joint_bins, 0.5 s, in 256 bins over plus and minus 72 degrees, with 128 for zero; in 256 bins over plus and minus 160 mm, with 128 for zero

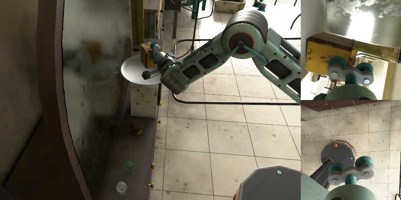R joints 152 -2 41 76 32 -74 133, 527 -7 470, -2 16 -99, 80 -59 -11, 40. L joints 128 21 -15 93 -56 36 -135, 729 345 321, 96 -29 -5, 5 -2 100, 0. Torso joints 565. Camera 76 902 858, 56 -46 -69, -63 -77 0

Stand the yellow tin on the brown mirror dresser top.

128 128 128 128 128 128 128 255 146 135 112 150 130 138 123 0 128
